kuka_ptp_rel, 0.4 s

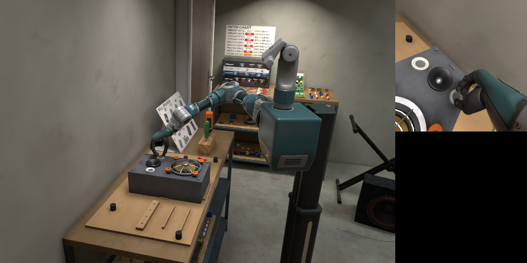R joints 93 78 -105 116 53 -55 59, 516 -321 147, 0 0 -100, 99 -14 0, 16, tips 15 31 124, 24 62 125, 6 62 125, -10 40 66, -22 39 59. Torso joints 761. Base. Camera 469 1100 836, -9 -92 -37, -100 8 2

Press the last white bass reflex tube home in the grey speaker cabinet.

PTP_REL {A1 -0.37, A2 -0.21, A3 -0.12, A4 -0.27, A5 -0.32, A6 0.36, A7 0.24}
GRIP(16.3)
